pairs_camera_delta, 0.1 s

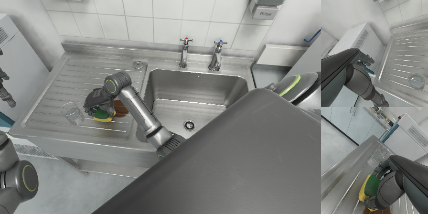R -278 32 797, -4 54 84, -100 -10 2, 67, tips 18 11 148, 25 96 149, 5 96 149, -15 92 145, -33 92 130. L -501 -58 551, 0 57 82, 61 65 -45, 114, tips 18 13 147, 25 -124 148, 5 -124 149, -15 -125 145, -33 -123 122. Camera 1001, 0 -57 -82

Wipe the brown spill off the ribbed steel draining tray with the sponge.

R: position x=-3 y=+14 z=+15 rotation rx=-0.2 ry=+0.0 rz=-0.1 grip=-14 thumb thumb_x=+0 thumb_y=+5 thumb_z=+0 index index_x=+0 index_y=-1 index_z=+0 middle middle_x=+0 middle_y=-1 middle_z=+0 ring ring_x=+0 ring_y=-2 ring_z=+0 little little_x=+0 little_y=+0 little_z=+0 | L: position x=+0 y=+0 z=+1
